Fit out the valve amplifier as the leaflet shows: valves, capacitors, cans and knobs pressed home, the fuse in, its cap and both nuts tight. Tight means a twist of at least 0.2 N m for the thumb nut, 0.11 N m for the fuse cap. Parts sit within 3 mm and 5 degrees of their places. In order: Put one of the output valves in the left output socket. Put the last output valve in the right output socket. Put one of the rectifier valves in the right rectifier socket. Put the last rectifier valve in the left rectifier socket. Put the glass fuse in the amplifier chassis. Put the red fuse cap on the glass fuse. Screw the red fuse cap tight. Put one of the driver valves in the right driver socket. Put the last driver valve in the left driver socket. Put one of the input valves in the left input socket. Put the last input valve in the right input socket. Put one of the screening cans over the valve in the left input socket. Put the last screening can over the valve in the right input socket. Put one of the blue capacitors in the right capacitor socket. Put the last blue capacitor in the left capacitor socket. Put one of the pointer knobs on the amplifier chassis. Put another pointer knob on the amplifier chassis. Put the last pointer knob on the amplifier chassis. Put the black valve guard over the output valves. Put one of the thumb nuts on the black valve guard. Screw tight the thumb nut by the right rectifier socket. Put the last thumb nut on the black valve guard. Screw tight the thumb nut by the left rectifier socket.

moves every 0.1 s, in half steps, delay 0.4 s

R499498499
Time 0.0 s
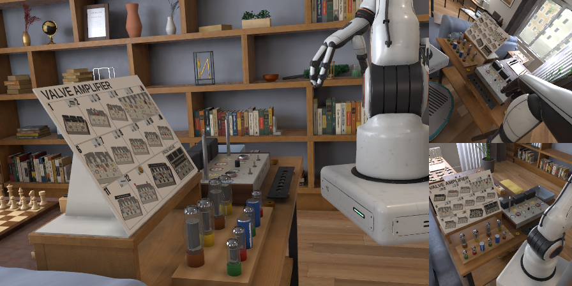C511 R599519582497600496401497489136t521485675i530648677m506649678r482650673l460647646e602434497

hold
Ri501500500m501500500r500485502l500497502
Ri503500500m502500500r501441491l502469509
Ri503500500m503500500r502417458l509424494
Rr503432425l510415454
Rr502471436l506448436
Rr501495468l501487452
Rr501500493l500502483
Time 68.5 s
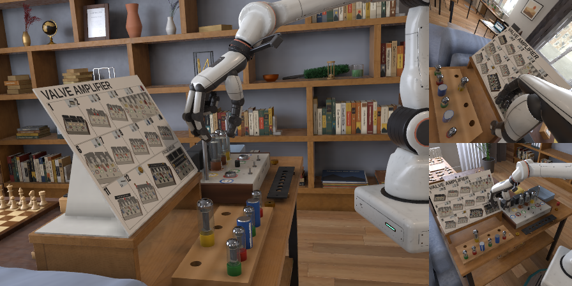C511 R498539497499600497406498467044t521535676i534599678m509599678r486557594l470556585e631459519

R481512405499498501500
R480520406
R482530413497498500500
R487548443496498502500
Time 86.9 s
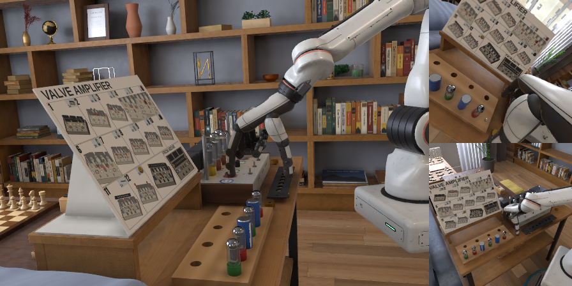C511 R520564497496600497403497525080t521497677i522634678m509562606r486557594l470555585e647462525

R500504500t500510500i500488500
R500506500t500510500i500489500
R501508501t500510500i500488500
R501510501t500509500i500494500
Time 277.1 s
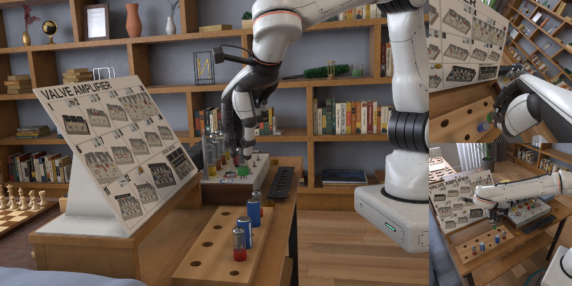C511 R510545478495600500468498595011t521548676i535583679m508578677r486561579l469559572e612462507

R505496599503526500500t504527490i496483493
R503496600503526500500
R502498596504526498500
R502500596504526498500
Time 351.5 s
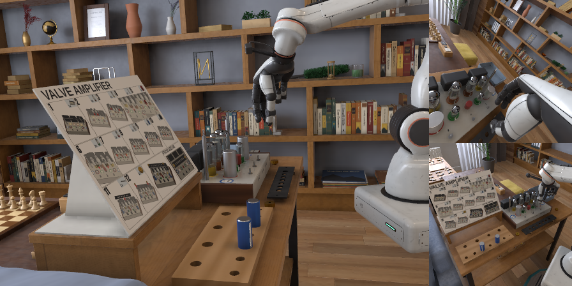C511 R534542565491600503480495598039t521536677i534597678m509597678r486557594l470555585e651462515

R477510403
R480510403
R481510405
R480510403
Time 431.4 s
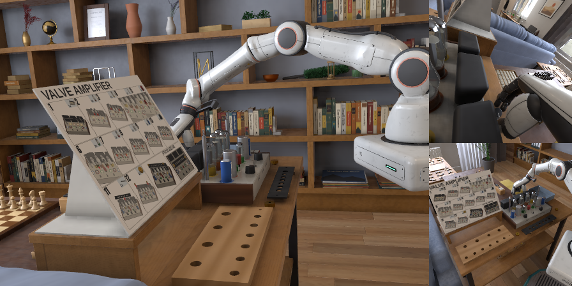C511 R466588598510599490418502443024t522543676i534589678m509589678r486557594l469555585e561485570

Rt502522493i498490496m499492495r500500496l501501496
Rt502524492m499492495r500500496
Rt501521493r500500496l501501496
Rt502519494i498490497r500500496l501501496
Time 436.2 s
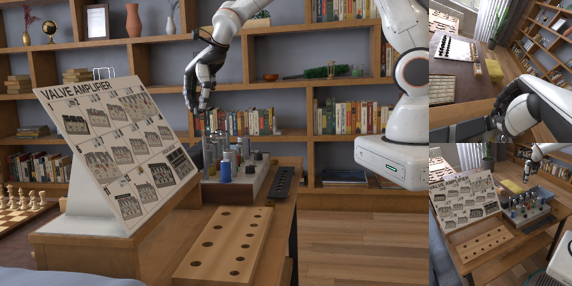C511 R483533590488599490445502584016t521548676i534586678m509584678r485561580l469560572e600428533

R522500488500536497500
R521500489501536496500
R521500489501538496500
R519500488500538497500
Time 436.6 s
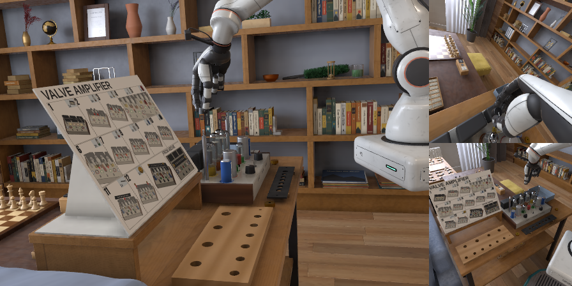C511 R488532588486599494471502596016t521548676i534586678m509584678r485561580l469560572e601428530

R522498488500538497500
R522498488500536497500
R522500488500536497500
R519500488500538497500
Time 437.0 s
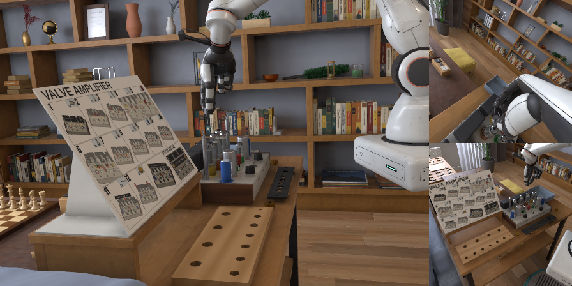C511 R492532586485599498500502600016t521548676i534586678m509584678r485561580l469560572e599428528

R519500488499538499500
R521500489499536499500i497484494
R522498488500536497500
R521498486500538497500
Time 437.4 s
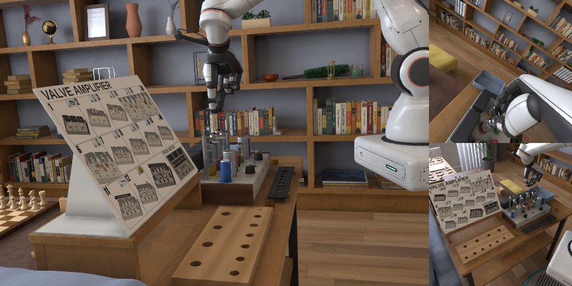C511 R497532584485599502528502596016t521548676i534586678m509584678r485561580l469560572e596429527

R519498488499538499500
R519500488497538497500
R521500486497538497500
R519500488499536499500
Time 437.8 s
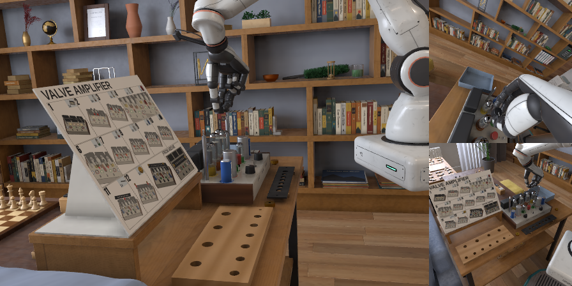C511 R502532582486599507554502584016t521548676i534586678m509584678r485561580l469560572e593431527

R519500488499536499500
R519500488499538499500
R519500488499538499500
R519500488499536499500
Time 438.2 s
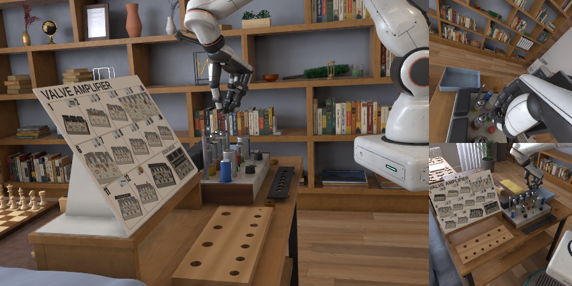C511 R507532579489599510576502565016t521548676i534586678m509584678r485561580l469560572e589433528

R521500489499536499500
R519502491499536499500
R518502489499536499500
R518502489499536499500
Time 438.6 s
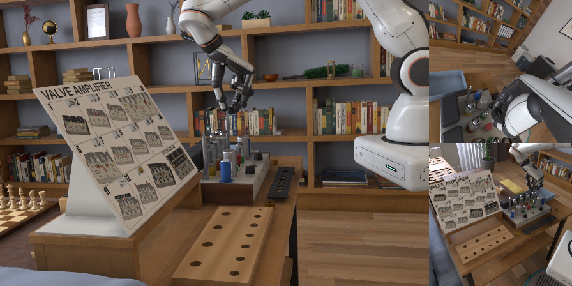C511 R512532577492599513591502541016t521548676i534586678m509584678r485561580l469560572e585435529

R519502488499538499500
R518504489500538500500
R517504491500538500500
R517506491497536500500
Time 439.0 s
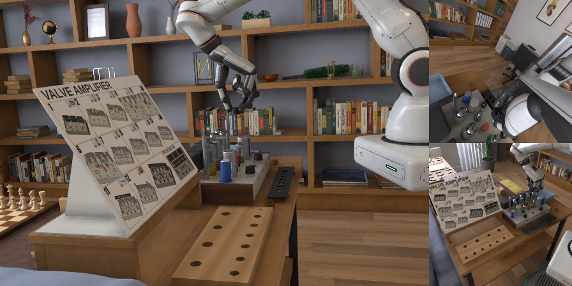C511 R516532574496599514599502514016t521548676i534586678m509584678r485561580l469560572e583436531

R517508491497536500500
R517508491500536500500
R517510491500536500500
R515510492499536501500
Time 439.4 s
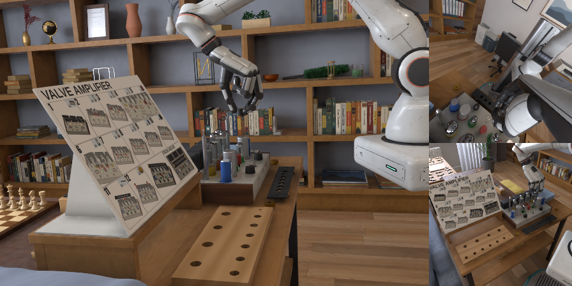C511 R520534571501599515599502485016t521548676i534586678m509584678r485561580l469560572e581438533

R515512492499536501500
R514512491499536501500
R514514491499536501500
R512512492499532501500
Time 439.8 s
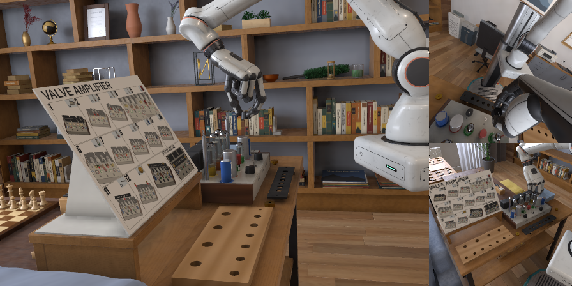C511 R524536569504599514592502461016t521548676i534586678m509584678r485561580l469560572e581438536

R511510494499528501500
R510506495499522501500
R507504498499514501500
R504502498499506501500
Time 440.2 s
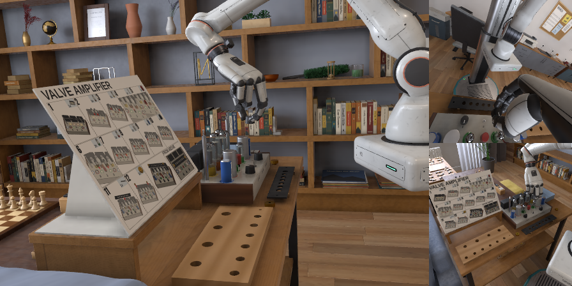C511 R527540566508599512575502434016t521548676i534586678m509584678r485561580l469560572e582438538

hold
R501498499
hold
hold
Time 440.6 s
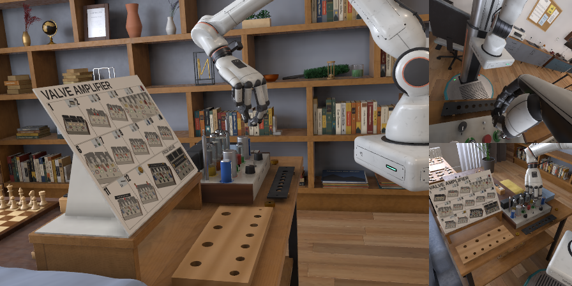C511 R528541565510599511565502424016t521548676i534586678m509584678r485561580l469560572e584438540

R503506500
R503520500e497520500
R503536500e499538501
R501548499e497546500
R501548499e497544500
R503546500e497542500
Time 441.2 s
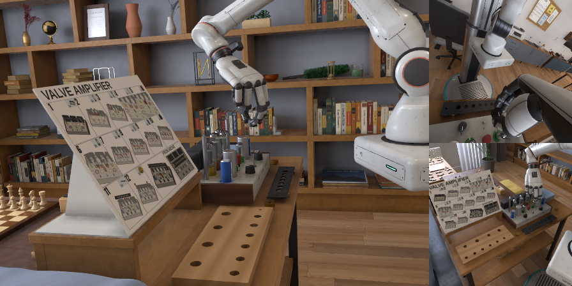C511 R528542565509599510565502424016t521548676i534586678m509584678r485561580l469560572e584438540

R503538500e500540500
R503538500e500540500
R500536500e500540500
R501536499e500540500
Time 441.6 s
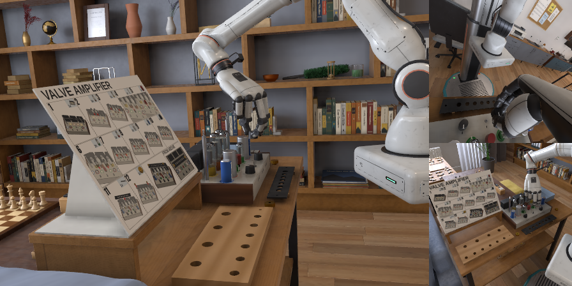C511 R528552565509599510565502424016t521548676i534586678m509584678r485561580l469560572e583447540

R503536500e500540500
R503530500e501538499
R501516499e504528498
R501502499
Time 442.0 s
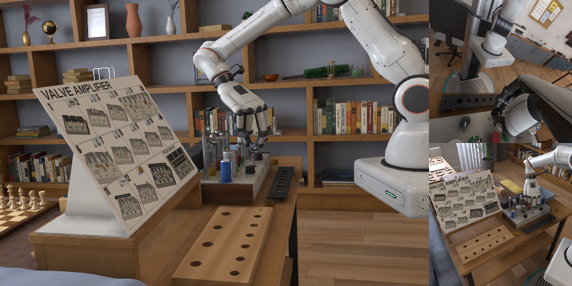C511 R528561565509599510565502424016t521548676i534586678m509584678r485561580l469560572e583456540

Rt503525492i497483494m500486494
hold
hold
hold
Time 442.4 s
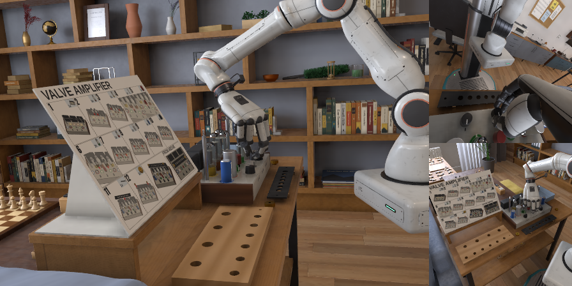C511 R528568565509599510565502424016t521548676i534586678m509584678r485561580l469560572e584463540

R503504500500502500500
R503508500500504500500
R503508500
R501506499t502520494i498488496m499491496r500501499
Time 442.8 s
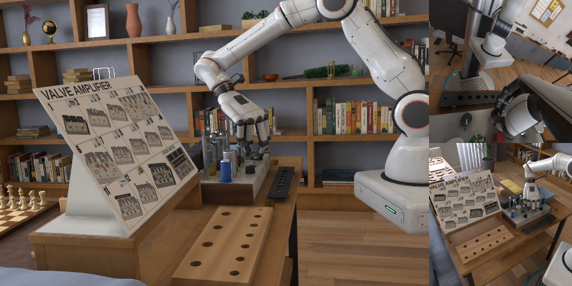C511 R528567565509599510565502424016t521547676i534585678m509583678r485561580l469560572e584463540

R501506499t502518494i498489496m499492496
R501504499
R501504501
hold
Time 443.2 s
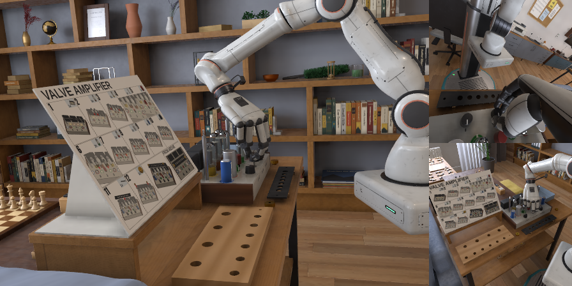C511 R529569565510599510564502423016t521547676i534585678m509583678r485561580l469560572e584464540

R500504500
R501504499
hold
R500500500
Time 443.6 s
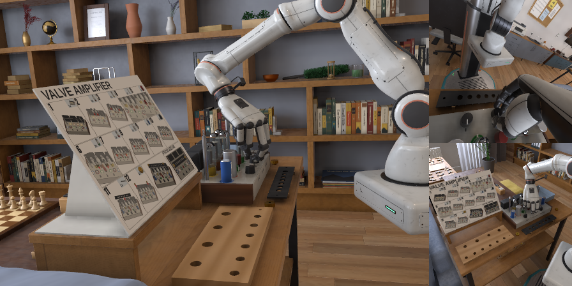C511 R529570565510599510564502423016t521547676i534585678m509583677r486561579l469560572e583464541

R500500500
hold
Rt503521493i497487495m500491495
Rt503524492i497486495m499489495
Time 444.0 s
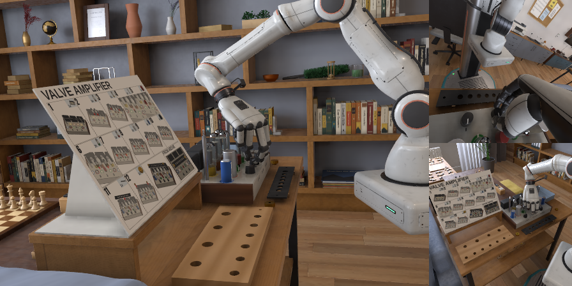C511 R529571565510599510564502423016t521547676i534585678m509583677r486561579l469560572e583464541

Rt504527491i497484494m499488494
R503502500
R503506500
R501508499
R500506500
